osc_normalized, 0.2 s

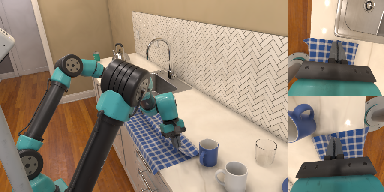R 555 -161 1003, -4 -31 -95, -94 32 -7, 3. L 749 425 1004, 22 47 -86, 94 -33 6, 2. Camera -72 -760 1639, 56 71 -42, 76 -65 -9

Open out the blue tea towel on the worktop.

[-0.197, 0.073, -0.170, -0.038, 0.086, 0.004, 0.88, -0.201, 0.075, -0.173, 0.023, 0.055, -0.005, 1.00]
